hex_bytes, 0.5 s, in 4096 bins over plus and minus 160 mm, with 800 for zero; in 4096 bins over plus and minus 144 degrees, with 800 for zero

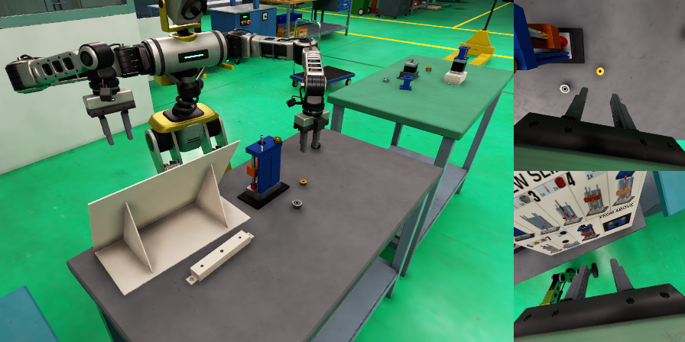R -367 410 792, 8 99 -11, -81 0 -59, 40. L 176 538 976, 0 100 0, 82 0 57, 42. Base. Camera 703, 0 55 84, 100 0 0

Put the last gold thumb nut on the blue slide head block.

800800800800800800A3E8388289C28007FF5B29E5800800800
